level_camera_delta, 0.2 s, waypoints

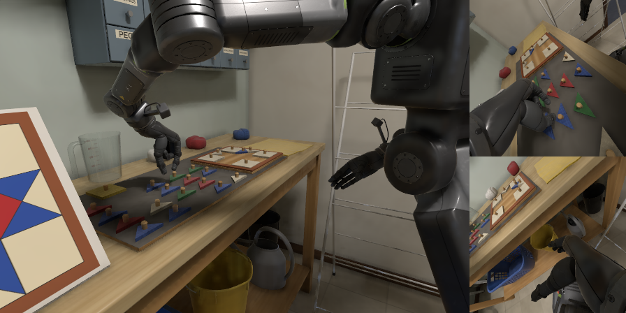R 354 313 862, -71 45 -54, -36 42 83, 96, tips 15 -12 123, 21 106 124, 4 106 125, -13 107 122, -28 104 102. L -183 228 734, 0 100 1, -53 1 -85, 11, tips 15 -28 124, 15 -65 125, 7 -43 74, -10 -40 66, -22 -39 59. Base. Camera 305, 0 26 97, 100 1 0

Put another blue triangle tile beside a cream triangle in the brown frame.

R500500500 L494513490499500500500t500500500i500500500m500500500r500500500l500500500 B500500500
